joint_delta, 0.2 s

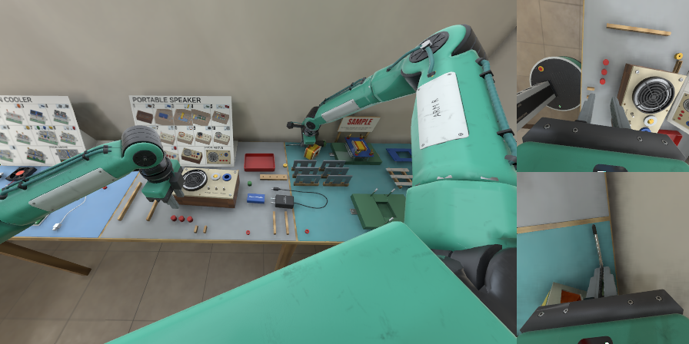R joints -66 140 19 82 100 -28 145, 699 -480 19, 35 -13 -93, 88 -30 37, 5. L joints 75 35 -75 119 82 -102 147, 477 107 141, 0 1 -100, 91 -42 0, 30. Torso joints 604. Base. Head -20 49. Camera 129 -28 590, 62 -23 -75, -34 -94 0

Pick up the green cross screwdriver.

R513495502506505490492495 L500500500501500500501500 B500500500 E500500
